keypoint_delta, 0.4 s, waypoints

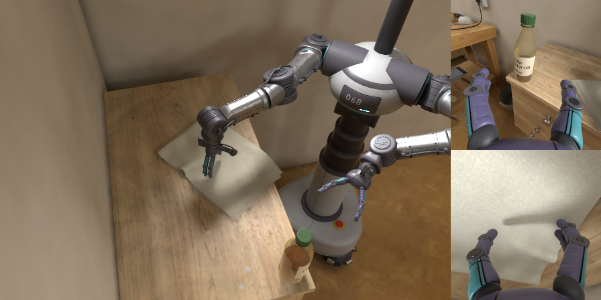R -28 876 648, 0 100 0, -38 0 -93, 72, tips 0 -42 96, 8 42 97, -8 41 97. L 264 767 453, -68 27 -68, -71 0 70, 83, tips 0 50 96, 8 -49 96, -8 -49 97. Camera 1790, 0 78 62, 100 0 0

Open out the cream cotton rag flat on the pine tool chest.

R524481482477499479525499522t500511500i500483500m500482500 L500501500503498497497498503t500500501m500501500
